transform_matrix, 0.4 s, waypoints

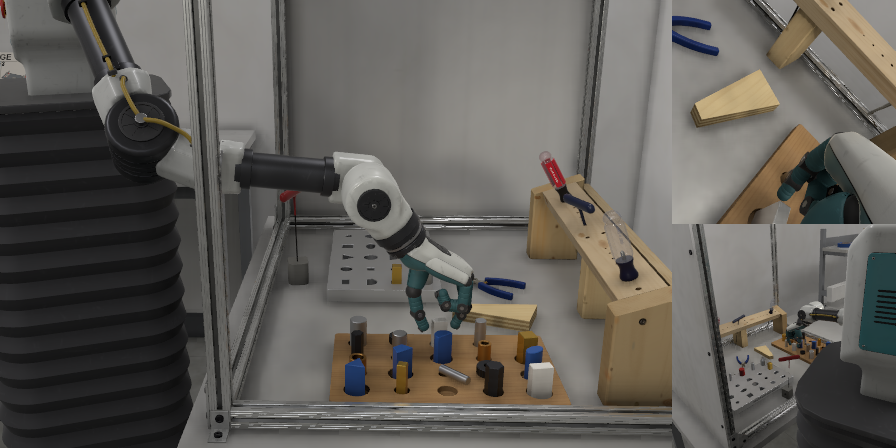R 450 -559 831, 0 -1 -100, 99 -14 0, 18, tips 15 24 124, 15 70 125, 6 44 74, -10 40 66, -21 39 60. Base. Camera 0 -1470 1315, 29 90 -32, 95 -31 -1
matrix: 0.145 0.989 -0.002 0.450 0.989 -0.145 -0.006 -0.559 -0.006 -0.001 -1.000 0.831; gripper: 0.018; thumb: 0.015 0.024 0.124; index: 0.015 0.070 0.125; middle: 0.006 0.044 0.074; ring: -0.010 0.040 0.066; little: -0.021 0.039 0.060
base: 0.000 0.000 0.000

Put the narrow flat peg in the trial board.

matrix: 0.143 0.990 0.000 0.450 0.990 -0.143 0.002 -0.559 0.002 0.000 -1.000 0.831; gripper: 0.010; thumb: 0.015 0.029 0.125; index: 0.015 0.062 0.126
